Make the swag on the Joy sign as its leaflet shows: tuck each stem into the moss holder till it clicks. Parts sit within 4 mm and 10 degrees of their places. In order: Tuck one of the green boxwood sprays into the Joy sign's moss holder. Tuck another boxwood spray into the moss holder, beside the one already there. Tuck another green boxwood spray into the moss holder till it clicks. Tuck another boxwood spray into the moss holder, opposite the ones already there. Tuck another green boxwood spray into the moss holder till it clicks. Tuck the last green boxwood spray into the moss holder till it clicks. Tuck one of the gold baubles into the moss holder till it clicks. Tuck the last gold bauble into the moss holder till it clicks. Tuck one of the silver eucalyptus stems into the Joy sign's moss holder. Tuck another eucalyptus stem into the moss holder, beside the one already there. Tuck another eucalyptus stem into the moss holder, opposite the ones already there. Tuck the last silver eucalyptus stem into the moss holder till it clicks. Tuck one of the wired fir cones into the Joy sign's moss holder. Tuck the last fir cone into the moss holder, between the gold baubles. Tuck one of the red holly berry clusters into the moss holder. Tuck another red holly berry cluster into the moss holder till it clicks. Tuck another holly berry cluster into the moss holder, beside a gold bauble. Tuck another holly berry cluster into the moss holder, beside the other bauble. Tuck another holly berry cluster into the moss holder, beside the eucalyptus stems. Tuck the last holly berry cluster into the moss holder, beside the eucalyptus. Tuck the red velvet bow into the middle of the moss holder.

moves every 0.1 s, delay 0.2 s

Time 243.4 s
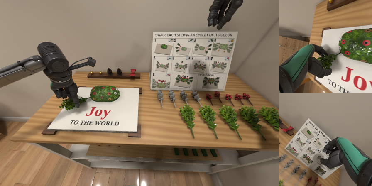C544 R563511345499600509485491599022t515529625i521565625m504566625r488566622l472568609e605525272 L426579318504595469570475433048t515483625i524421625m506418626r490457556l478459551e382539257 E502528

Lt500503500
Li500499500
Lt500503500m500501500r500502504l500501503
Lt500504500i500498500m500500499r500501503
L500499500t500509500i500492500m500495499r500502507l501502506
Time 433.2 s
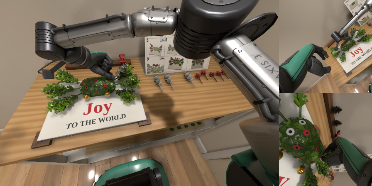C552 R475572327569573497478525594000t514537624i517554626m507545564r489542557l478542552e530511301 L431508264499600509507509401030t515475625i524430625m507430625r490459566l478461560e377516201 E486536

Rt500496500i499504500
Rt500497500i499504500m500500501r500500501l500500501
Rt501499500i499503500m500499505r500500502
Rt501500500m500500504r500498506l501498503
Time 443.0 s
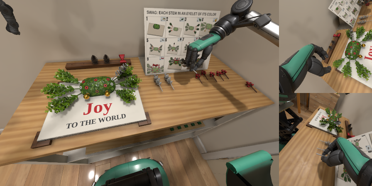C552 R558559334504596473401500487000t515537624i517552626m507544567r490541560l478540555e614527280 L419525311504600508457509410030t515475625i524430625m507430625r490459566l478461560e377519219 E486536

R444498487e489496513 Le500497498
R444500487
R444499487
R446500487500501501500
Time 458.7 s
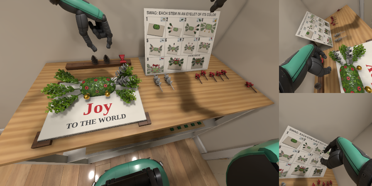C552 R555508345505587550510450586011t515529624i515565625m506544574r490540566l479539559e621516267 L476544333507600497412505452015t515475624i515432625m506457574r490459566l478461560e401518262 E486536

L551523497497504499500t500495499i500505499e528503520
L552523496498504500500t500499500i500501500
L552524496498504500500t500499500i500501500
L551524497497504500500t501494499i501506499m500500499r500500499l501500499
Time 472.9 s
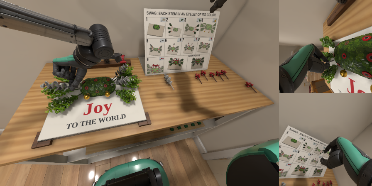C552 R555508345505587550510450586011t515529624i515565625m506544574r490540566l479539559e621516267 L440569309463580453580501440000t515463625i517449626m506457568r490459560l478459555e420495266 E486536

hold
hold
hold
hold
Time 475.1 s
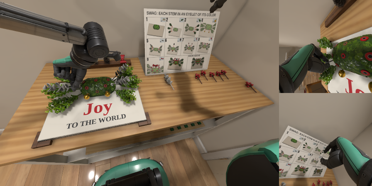C552 R555508345505587550509450586011t515529624i515565625m506544574r490540566l479539559e621516267 L440570310468584457578497437000t515463624i517448626m506457568r490459560l478459555e416495264 E486536

L502502502t502490497i501504498m500499499
L504504504t502489497i501505498m500499498r500499498l500500499
L505505504m500500497l500500498
L504503503t502490497m500500497r500499498l500499498
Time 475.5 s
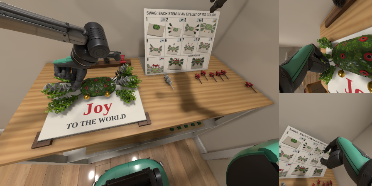C552 R555508345505587550509450586011t515529624i515565625m506544574r490540566l479539559e621516267 L441571311468584457578497437000t515462624i517448626m506456567r490459560l478459555e417496265 E486536

L503502502r500499498
L502502501
hold
hold
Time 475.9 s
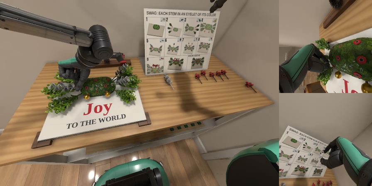C552 R555508345505587550510450586011t515529624i515565625m506544574r490540566l479539559e621516267 L442572312468584457578497437000t515462625i517449625m506456564r490457557l478458552e419497266 E486536

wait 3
L500500500
Lt503492498i501503499l500500499
L500499500t501497499i500501500l500500499
Lt500501500i500499500l500500501
L500500500t500501500l500500501
Lt500502500i500498501
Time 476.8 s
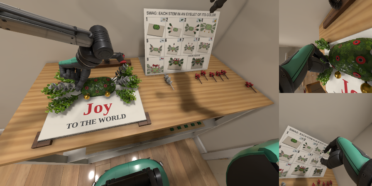C552 R555508345505587550510450586011t515529624i515565625m506544574r490540566l479539559e621516267 L442572312468584457578497437000t514464625i517448626m506456564r490457557l478458552e418496266 E486536

Lt500502500i499497501
Lt501505500i499492501m500500502r500501501l501501501
Lt501506500i498489500m500501505r500502504l501502503
Lt501503500i499493500m500500506r500501504l500500503
Lt500499500m500500506r500501503l500501505
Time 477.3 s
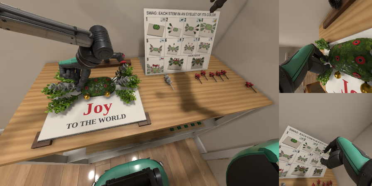C552 R555508345505587550510450586011t515529624i515565625m506544574r490540566l479539559e621516267 L442572312468584457578497437004t515469625i516443627m506456566r490458558l478459554e418497266 E486536

Lt500497499i500499499m500500502r500500502
Lm500500502r500500502l501501503
L500498500t500498500m500500502r500500502
L503491503r500500502
L508483508t500504500i499496500m500500502r500500502
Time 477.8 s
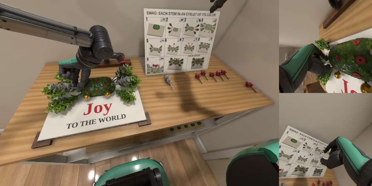C552 R555508345505587550510450586011t515529624i515565625m506544574r490540566l479539559e621516267 L442572312468584457578497437004t515467624i516440625m507456572r490459563l478461559e418496266 E486536

L519476511501502500500t500505500i499495500r500500502
L529473512502506499500
L532475509503511497500i500498500r500501501e516488499
L531479506504516496500
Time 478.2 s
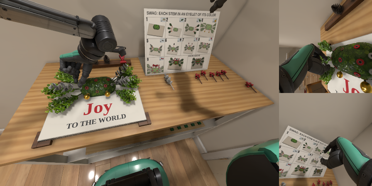C552 R555508345505587550510450586011t515529624i515565625m506544574r490540566l479539559e621516267 L449563316467585459575498434010t515471624i515435625m507456574r490459565l479461559e423494267 E486536

L529484503504518496500
L527486503504518495500
L527488503504518494500
L527489503503518494500
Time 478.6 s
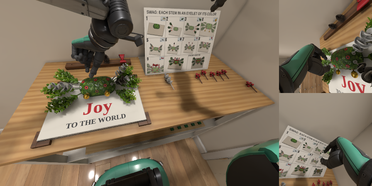C552 R555508345505587550510450586011t515529624i515565625m506544574r490540566l479539559e621516267 L462556319464589472557498418011t515471624i515435625m507456574r490460566l479461559e426489265 E486536

L528490503503518494500e500494496
L528491503502519494500
L528492503502519494500
L527495503502518494500
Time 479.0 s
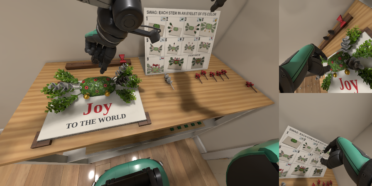C552 R555508345505587550510450586011t515529624i515565625m506544574r490540566l479539559e621516267 L473552321465593486533498406011t515471624i515435625m507456574r490460566l479461559e426488263 E486536

L527496504501518493500
L528496504501518493500
L528496504501518493500e498504502
L528498503500519493500e498504502
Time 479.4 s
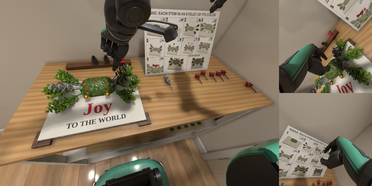C552 R555508345505587550510450586011t515529624i515565625m506544574r490540566l479539559e621516267 L484550323471595495510498401011t515471624i515435625m507456574r490460566l479461559e424489264 E486536

L528499504499519493500
L528500504499518493500
L528501505499518493500
L528502505499518493500
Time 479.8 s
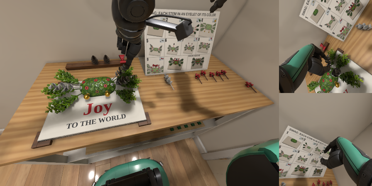C552 R555508345505587550510450586011t515529624i515565625m506544574r490540566l479539559e621516267 L496549326479598502483498401011t515471624i515435625m507456574r490460566l479461559e424492266 E486536

L528503505498518494500
L528505504497518494500e504514509
L527507504497519494500e504515509
L527507505497518494500
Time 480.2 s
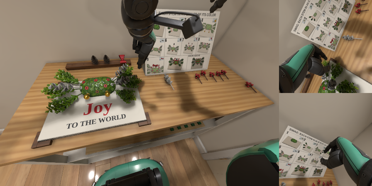C552 R555508345505587550510450586011t515529624i515565625m506544574r490540566l479539559e621516267 L508551328488599504458499409011t515471624i515435625m507456574r490460566l479461559e426498270 E486536

L527509505497518494500
L526511505496518494500
L525512505496518494500
L525513505496518495500
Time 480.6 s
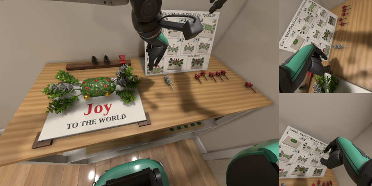C552 R555509345505587550510450586011t515529624i515565625m506544574r490540566l479539559e621516267 L521555330498600500433499426011t515471624i515435625m507456574r490460566l479461559e430507275 E486536

L525514505495518495500
L525515504495519496500
L526518505495519496500
L527520505495517497500
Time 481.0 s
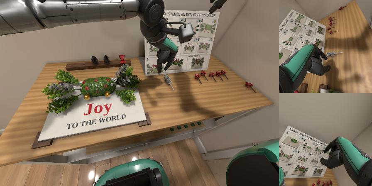C552 R555508345505587550510450586011t515529624i515565625m506544574r490540566l479539559e621516267 L530560332504600494418499443011t515471624i515435625m507456574r490460566l479461559e438519280 E486536

L528523504496513498500
L526525503498509498500
L518524501e520512500
L508519499
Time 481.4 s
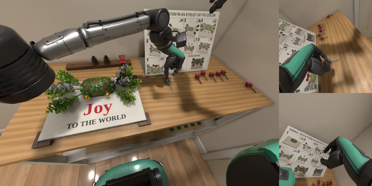C552 R555509345505587550510450586011t515529624i515565625m506544574r490540566l479539559e621516267 L542569334505599486407500463011t515471624i515435625m507456574r490460566l479461559e454529281 E486536

L501510499
hold
hold
hold
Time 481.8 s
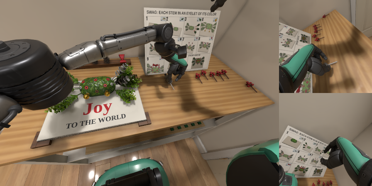C552 R555508345505587550509450586011t515529624i515565625m506544574r490540566l479539559e621516266 L545575334506599486406500465011t515471624i515435625m507456574r490460566l479461559e455530281 E486536

hold
hold
L501505499
L501512498
L501515498501499500500
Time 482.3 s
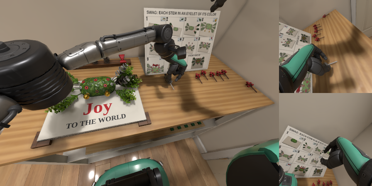C552 R555508345505587550509450586011t515529624i515565625m506544574r490540566l479539559e621516267 L545576334506599486406501465011t515471624i515435625m507456574r490460566l479461559e455530281 E486536

L501514498
L501512498
L501510499
L500507499
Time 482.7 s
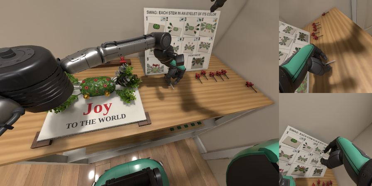C552 R555508345505587550510450586011t515529624i515565625m506544574r490540566l479539559e621516267 L546582333506599487407501464011t515471624i515435625m507456574r490460566l479461559e454533281 E486536

L500505500
hold
hold
hold
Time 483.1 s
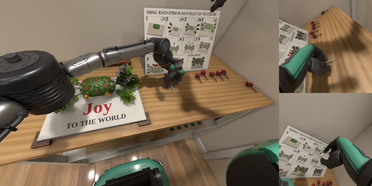C552 R555508345505587550510450586011t515529624i515565625m506544574r490540566l479539559e621516267 L546584333506599487407501464011t515471624i515435625m507456574r490460566l479461559e455535281 E486536

hold
hold
L500501499
L500502499
hold
L500502500t501501500
Lt501501500
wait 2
L500498500
L500494500t501498500i500502500
L500494500t500496500i500504500
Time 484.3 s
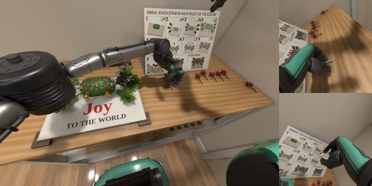C552 R555508345505587550510450586011t515529624i515565625m506544574r490540566l479539559e621516267 L546584333506599487407501464011t515472624i515435625m507456574r490460566l479461559e455535281 E486536

Lt500496500i500504500
L500499499t500496500i501505500
Lt500496500i501505500
Li501505500
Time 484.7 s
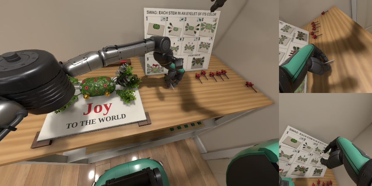C552 R555508345505587550510450586011t515529624i515565625m506544574r490540566l479539559e621516267 L546583333506599487407501464004t515467624i516440625m507456574r490460566l479461559e455534281 E486536

Lt499497500i500505500
Lt499496500i500505500
Lt500496500i500505500
Lt500496500
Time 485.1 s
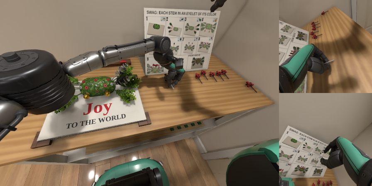C552 R555508345505587550510450586011t515529624i515565625m506544574r490540566l479539559e621516267 L546583333506599487407501464000t515464624i516445626m507456574r490460566l479461559e454534281 E486536

Lt501499500
Lm500500498r500499499l500500499
hold
Lt500498499r500500498
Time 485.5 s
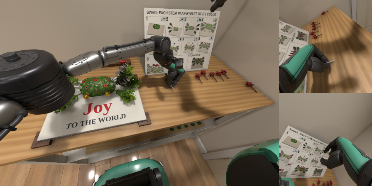C552 R555508345505587550510450586011t515529624i515565625m506544574r490540566l479539559e621516267 L546583333506599487407501464000t515463625i516447626m507456574r490460565l479461559e454534281 E486536

hold
hold
Lt501495498i501504498m500500498r499499499l500500499
L500499500m500500497r499499498l500500498
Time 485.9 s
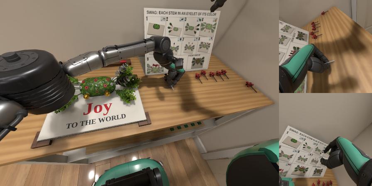C552 R555508345505587550510450586011t515529624i515565625m506544574r490540566l479539559e621516267 L546583333506599487407501464000t515463624i516447626m507456572r491460564l479461558e454534281 E486536

L500495500t500493498i501506498m500500497r500499498l500500498
L500490500t500494499m500500497r500499498l501499498
L500483499r500500498l501499498
L499478499e500486501
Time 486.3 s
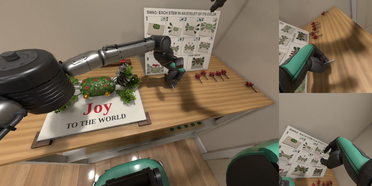C552 R555508345505587550510450586011t515529624i515565625m506544574r490540566l479539559e621516267 L546580333506599487407501464000t515462624i516447626m507456568r490459561l479460556e455533281 E486536

L499478500
L500482500
L501490500
L500495500
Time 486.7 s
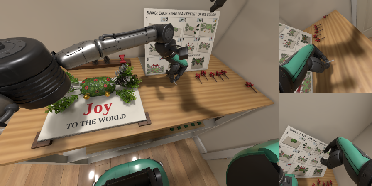C552 R555508345505587550510450586011t515529624i515565625m506544574r490540566l479539559e621516267 L546572333506599487407501464000t515462624i516447626m507456568r490459560l479460555e454529281 E486536

hold
hold
L500500499
hold
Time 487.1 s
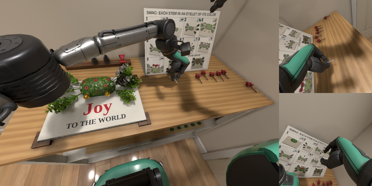C552 R555508345505587550510450586011t515529624i515565625m506544574r490540566l479539559e621516267 L546572333506599487407501464000t515462624i516447626m507456568r490459560l479460555e454528281 E486536

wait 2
L492494499500499501500
L483487499501498501500
L473481498503494503500
L466479496504490504500e463476497
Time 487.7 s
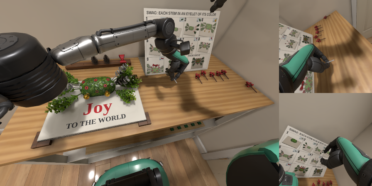C552 R555508345505587550510450586011t515529624i515565625m506544574r490540566l479539559e620516267 L541568333505599488408500462000t515462624i516447626m507456568r490459560l479460555e451527281 E486536

L463478495505487506500e462469493
L463478495506485508500
L464480496506484509500
L464482496505483509500
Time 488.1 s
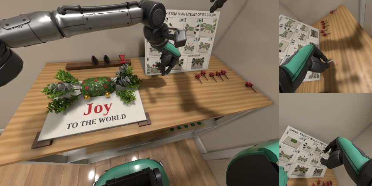C552 R555508345505587550509450586011t515529624i515565625m506544574r490540566l479539559e621516267 L526560331497600496417496444000t515462624i516447626m507456568r490459560l479460555e436515279 E486536

L463485496504483509500
L461487496504484510500e483473485
L460489496504484511500
L460491496503483511500
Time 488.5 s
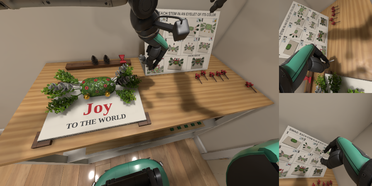C552 R555508345505587550509450586011t515529624i515565625m506544574r490540566l479539559e621516267 L512554330486599500432491428000t515462624i516447626m507456568r490459560l479460555e426504273 E486536

L460495497502483510500
L460496498502484511500e492484488
L460498497501484511500e493485488
L460499497500483511500e495488490
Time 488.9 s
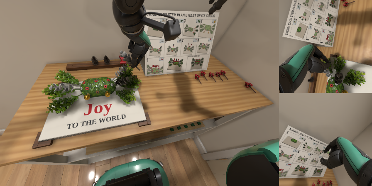C551 R555509345505587550509450586011t515529624i515565625m506544574r490540566l479539559e621516267 L494552328472596499453486413000t515462624i516447626m507456568r490459560l479460555e421497267 E486536

L460501497499483511500e496491492
L459502497499483511500e497492493
L459504497499484511500e498494495
L459506498498484511500
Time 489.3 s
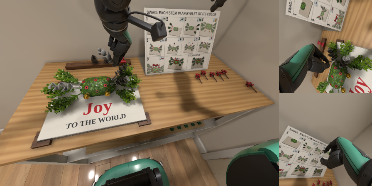C552 R555508345505587550510450586011t515529624i515565625m506544574r490540566l479539559e621516267 L477551326460591490478480405000t515462624i516447626m507456568r490459560l479460555e419492263 E486536

L460507498497484511500
L460509498496483511500
L460512499496483510500
L460514499496483510500e501502502
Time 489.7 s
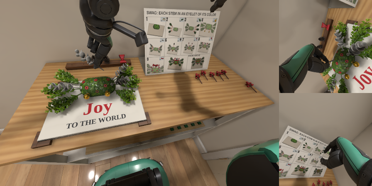C552 R555508345505587550510450586011t515529624i515565625m506544574r490540566l479539559e621516267 L459554324450583476504475403000t515462624i516447626m507456568r490459560l479460555e417492262 E486536

L459516498495484510500
L459518497495486509500
L462521497496490506500
L470521497498494503500
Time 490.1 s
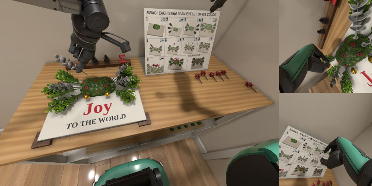C552 R555508345505587550510450586011t515529624i515565625m506544574r490540566l479539559e620516267 L442561322448574459530471409000t515462624i516447626m507456568r490459560l479460555e416494263 E486536

L486519497
L501514498e502503503
L505507499t502494498
L503502500
